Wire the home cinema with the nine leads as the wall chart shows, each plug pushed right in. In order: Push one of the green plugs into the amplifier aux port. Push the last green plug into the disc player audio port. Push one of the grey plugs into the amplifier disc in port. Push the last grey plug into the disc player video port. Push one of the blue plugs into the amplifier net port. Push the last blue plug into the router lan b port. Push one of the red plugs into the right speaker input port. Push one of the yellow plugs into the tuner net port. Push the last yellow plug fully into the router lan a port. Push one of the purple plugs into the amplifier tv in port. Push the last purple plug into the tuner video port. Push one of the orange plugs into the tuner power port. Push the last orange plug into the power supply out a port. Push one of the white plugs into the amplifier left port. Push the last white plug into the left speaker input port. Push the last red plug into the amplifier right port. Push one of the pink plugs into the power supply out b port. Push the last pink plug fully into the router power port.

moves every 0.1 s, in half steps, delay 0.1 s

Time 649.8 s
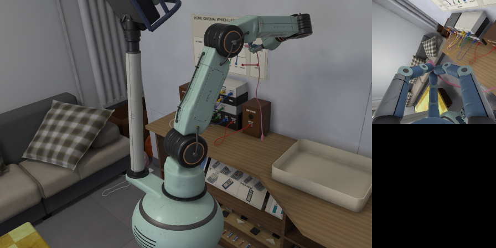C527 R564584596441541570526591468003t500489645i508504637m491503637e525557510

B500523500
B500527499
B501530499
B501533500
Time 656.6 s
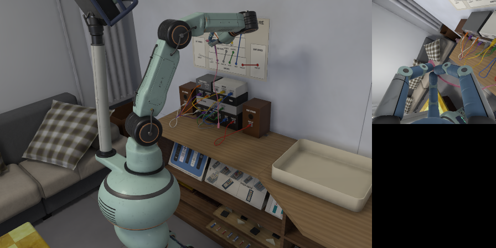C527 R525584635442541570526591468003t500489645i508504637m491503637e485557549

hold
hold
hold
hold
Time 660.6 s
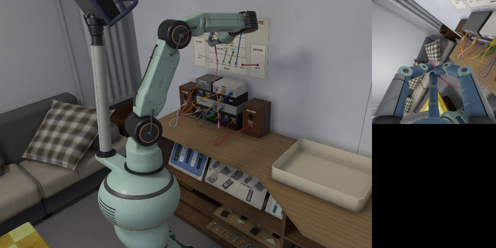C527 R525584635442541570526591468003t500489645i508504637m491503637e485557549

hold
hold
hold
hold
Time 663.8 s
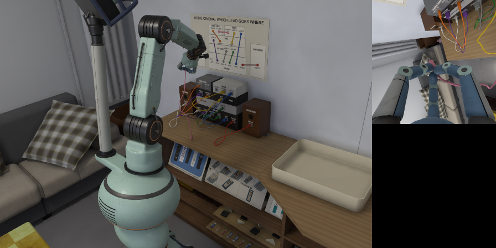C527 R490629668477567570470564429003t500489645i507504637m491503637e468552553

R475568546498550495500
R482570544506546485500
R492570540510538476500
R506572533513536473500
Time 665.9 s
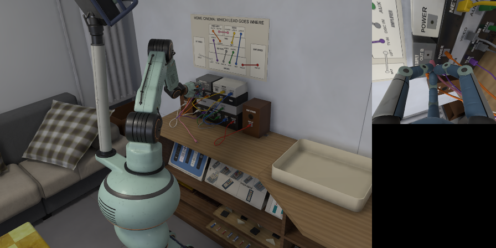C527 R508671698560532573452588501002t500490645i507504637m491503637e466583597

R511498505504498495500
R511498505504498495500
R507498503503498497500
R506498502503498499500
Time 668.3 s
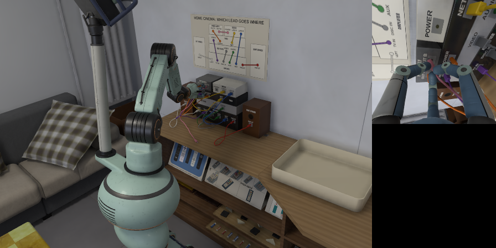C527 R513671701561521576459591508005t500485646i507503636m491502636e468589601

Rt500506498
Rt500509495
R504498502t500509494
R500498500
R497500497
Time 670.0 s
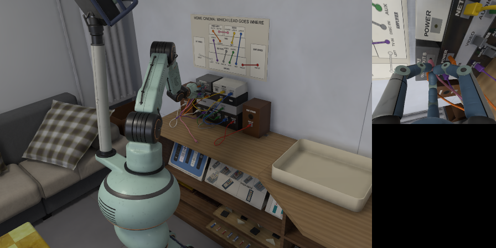C527 R512671700558526577456590503003t500487643i507503636m491502636e469586599

R500500500493496508500
R500500500493498506500
R500500500497498503500
R500500500
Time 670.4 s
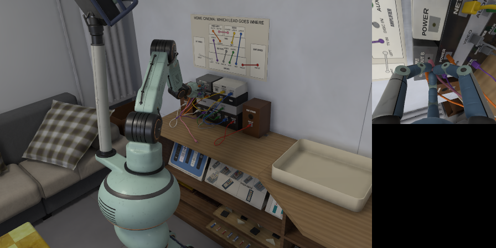C527 R511671699555531577452588499003t500487643i507503636m491502636e469584597

hold
hold
R501498503
R503498503
hold
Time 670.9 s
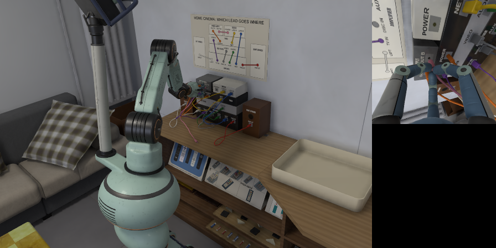C527 R512671700555531577452588499003t500487643i507503636m491502636e469584597

R502500501
R503500503
R505500504
R505500504
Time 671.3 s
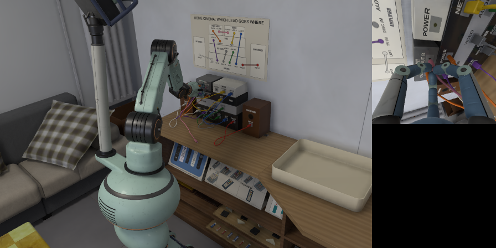C527 R512671700555531577452588498003t500487643i507503636m491502636e470584597

R505500504
R504500506
R506500507
hold
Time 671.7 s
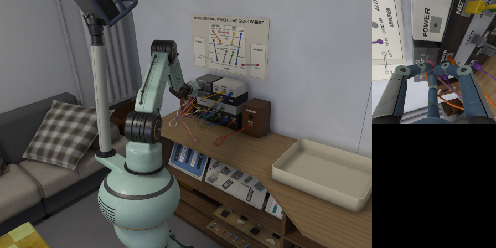C527 R513671701555531577452588498003t500487643i507503636m491502636e470585597

hold
hold
R506498507
R509498510
R513498512t500501501
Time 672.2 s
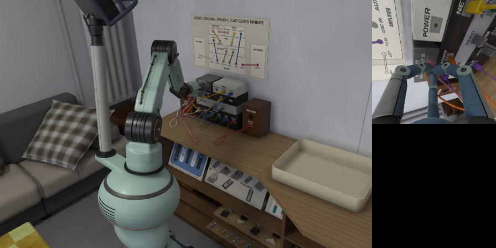C527 R513671701555531577452588498003t500487643i507503636m491502636e470585597

R514500512t500504500
R513500512t500507498
R511500511t500509494
Rt500506495
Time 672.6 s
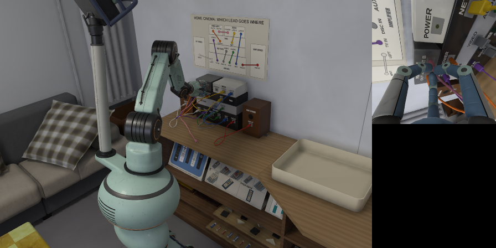C527 R514671702555532577452588498003t500489644i507504636m491504636e470585598

Rt500503496
hold
hold
Rt500495492i505502496m497503496
Rt500487490i511506495m491507495
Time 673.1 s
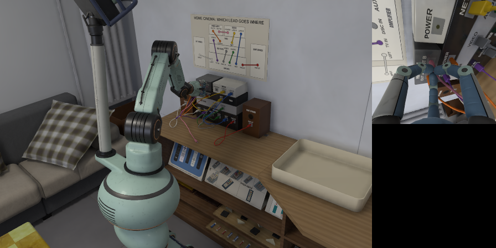C527 R514671702555532577452588498002t500491640i507505636m491504635e471585598

Rt500488492i513507495m490508496
R498500499t500494498i509505499m492505499
R488492487t500500501i502501501m498501501
R480486475497498501500i499499502m501499502
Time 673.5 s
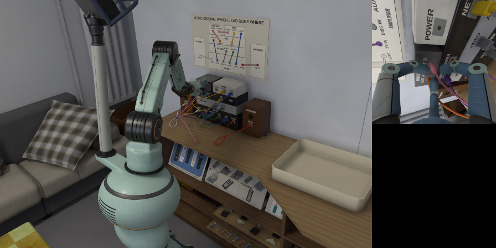C527 R515670702555531577452588498026t500480632i519511631m482511631e470585597

R468478457494500504500
R457474441494506509500
R445472424495516513500
R438476414494526519500
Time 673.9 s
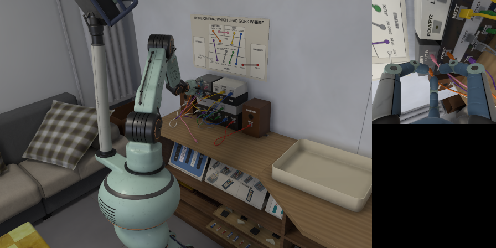C527 R507666692556536575448586497023t500481632i517510632m483510633e467577592

R440482413495536524500
R444490415493542527500
R453502420493544527500
R460514428491544529500
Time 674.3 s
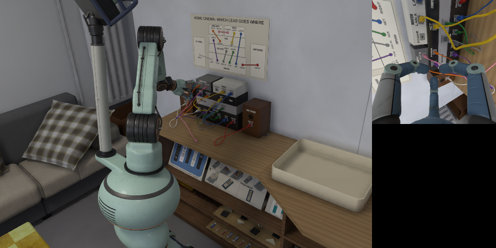C527 R495663673565549558435575510022t500481632i517510632m484510633e458566582

R468524435488544530500
R471530439488546530500
R476534447488546530500
R480538449488546530500
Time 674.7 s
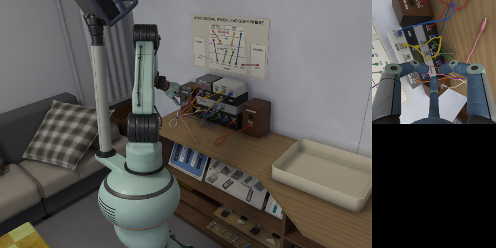C527 R488668659568566532426562528022t500481632i517510632m484510633e454564579

R484540455488544530500
R491544459487544531500
R496548468487544531500
R502554473488544530500
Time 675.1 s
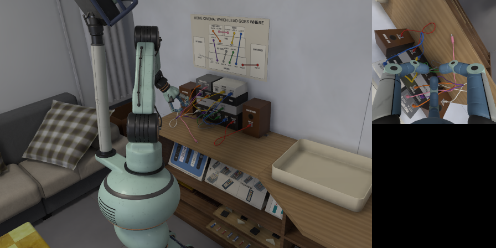C527 R485679648555584502427547550022t500481632i517510632m484510633e456567584

R510562480489544528500
R518572488491546529500
R528582496491544527500
R533590503493540523500
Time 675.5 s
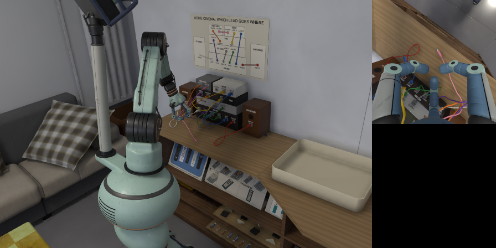C527 R488695644534592480439537570022t500481632i517510632m484510633e463578593

R531588508494532519500
R528580511497524514500
R523568512497516507500
R519558512498508504500
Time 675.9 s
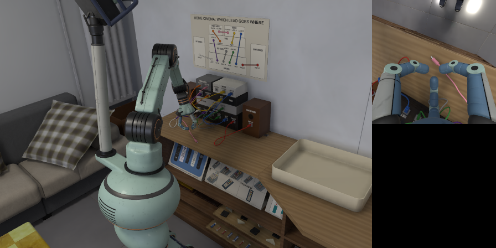C527 R493712646519594471450535579022t500481632i517510632m484510633e471593603

R514542512
R510528508500502500500
R507514505
hold
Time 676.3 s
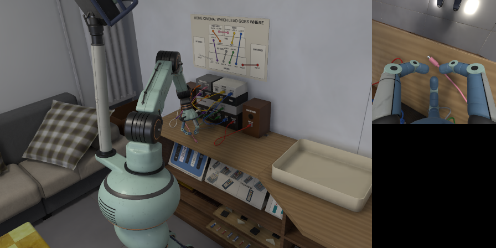C527 R496719648517594470451535580022t500481632i517510632m484510633e473599605

hold
hold
Rt500479508
Rt500476509
Rt500477507
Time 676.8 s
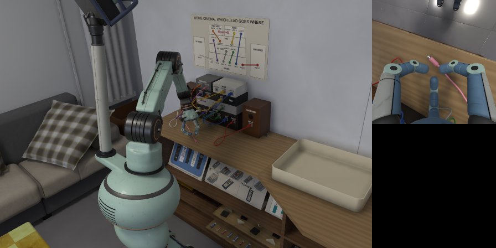C527 R496719648518594470451535580025t500476635i517510632m484510633e473599606

Rt500487502
Rt500493501
hold
Rt500499500
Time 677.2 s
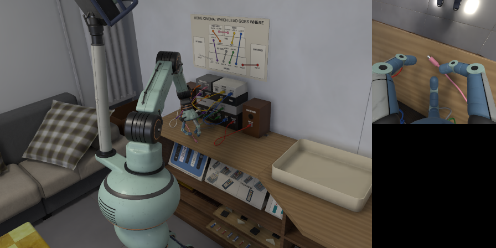C527 R496719648518594470451535580042t500452642i517510632m484510633e473599606

Rt500501499
hold
Rt500501499
Rt500501499
hold
R500502500
R503510499500508500500
R505518498503514499500
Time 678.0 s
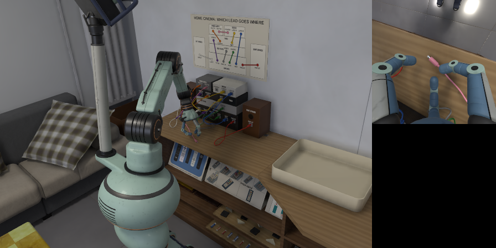C527 R496720648517594470452535581041t500453640i517510632m484510633e473599606

R506526496503518499500
R505530493500518500500
R503530497500512500500
R502526501500506500500
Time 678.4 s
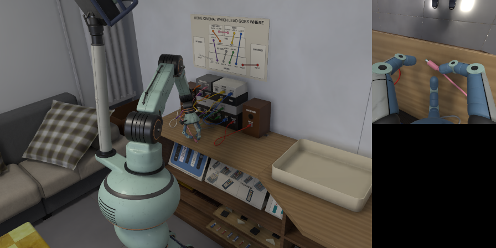C527 R497726647514594469463534587041t500453640i517510632m484510633e475605607

R500520500
R500514500
R500508500
hold
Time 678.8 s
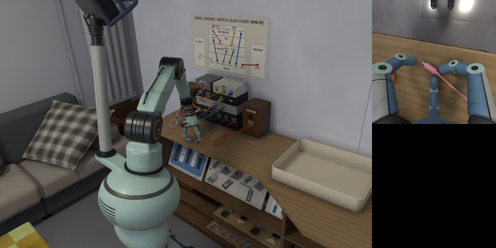C527 R497729647514594468464534587041t500453640i517510632m484510632e475607608

hold
Ri493496502m507496502
hold
Ri493497501m507496501
Ri492497501m507496501
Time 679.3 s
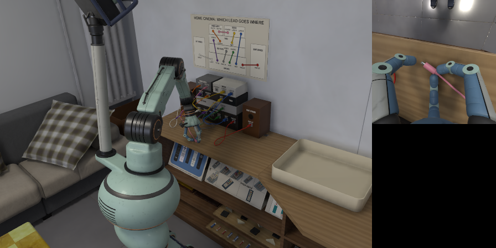C527 R497729647514594469464534587032t500453640i512506634m489506634e475607608

Ri492497501m507496501
Ri492497501m508496501
Ri490497498m510497497
Rt500499501i490498496
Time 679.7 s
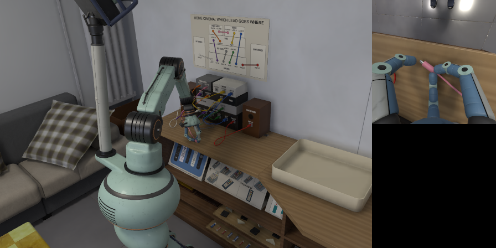C527 R497729647514594469464534587027t500453640i509503637m492502637e475607608

hold
hold
R502492496t500498502
R502478496
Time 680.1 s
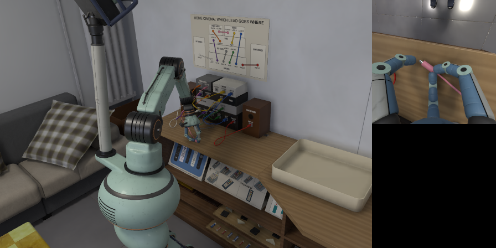C527 R497729647514594469464534587027t500452641i508503637m492502638e475607608

R501462498
R500454500
R500458500
R500468500
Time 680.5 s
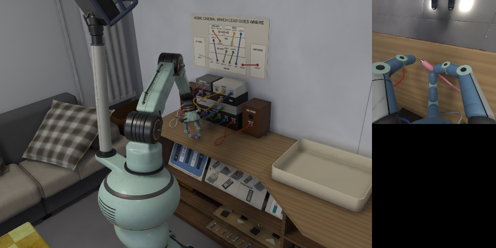C527 R497720647514594469464534587028t500451643i508503638m492502638e475602606

R500482500
hold
hold
hold
hold
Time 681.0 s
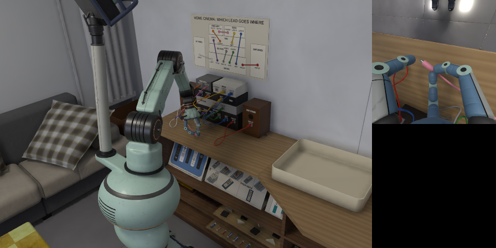C527 R497717647514594469464534587028t500451643i508503638m492502638e475599605

Rt500509503
Rt500509505
Rt500507506
Rt500510504
Rt500514501
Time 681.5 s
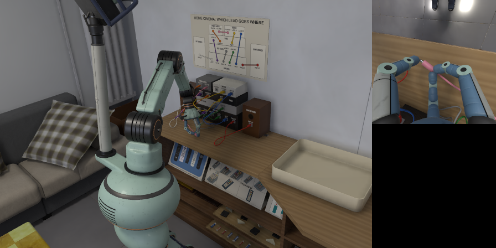C527 R497717647514594469464534587023t500459648i508503638m492502638e475599605

Rt500517499
Rt500519498
Rt500520496
hold
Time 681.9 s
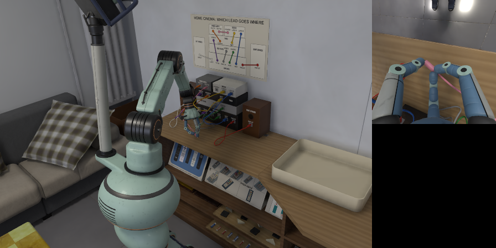C527 R497717647514594469464534587011t500477649i508504638m492503638e475599605

Rt500512496
Rt500512495
Rt500512495
hold
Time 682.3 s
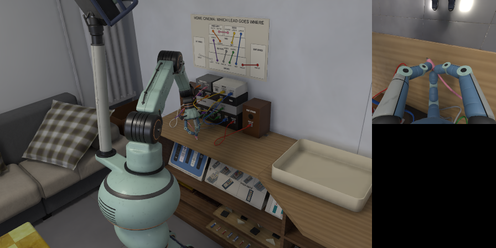C527 R497717647514594469464534587004t500488646i508505639m492504639e475599605

Rt500504498i491496494
Rt500499501
R498498499
R493490497500494500500
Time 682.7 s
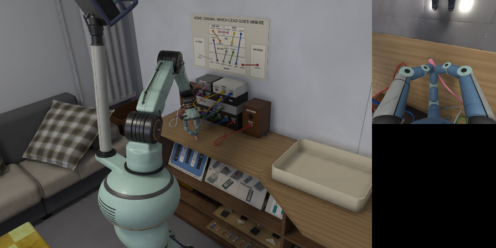C527 R497717647514594469464534587002t500490646i508505639m492504639e475598605

R483478495499488497500t500495501
R471462491499482497500t500492501
R465450486498474495500t500491501
R461440484499462493500t500494501
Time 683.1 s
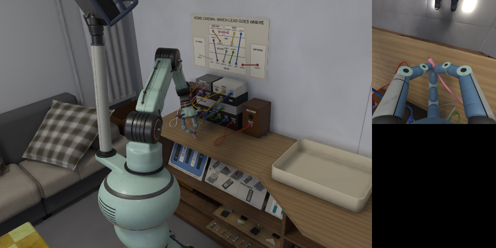C527 R494713646517594470457535583005t500486647i508504638m492502639e471594603

R460432488499454491500t500500501i491498495
R464432492500450489500t500504500m509499495
R471438497500450489500
R476444501500450489500
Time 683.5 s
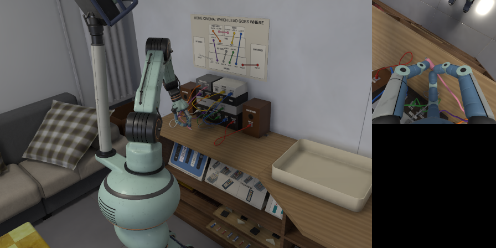C527 R485697643534592480432539562007t500482648i507503638m492502638e461577593

R480446502499452487500
R484448507500452485500
R488450508500450485500
R489450506500452485500
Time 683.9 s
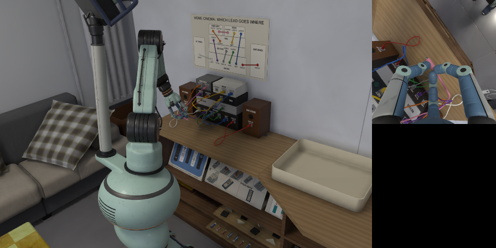C527 R482685645548587495419547534006t500483648i507504638m492502638e456568585

R489450506500452485500
R490452509500452485500
R493452512500452485500
R498452516499452482500
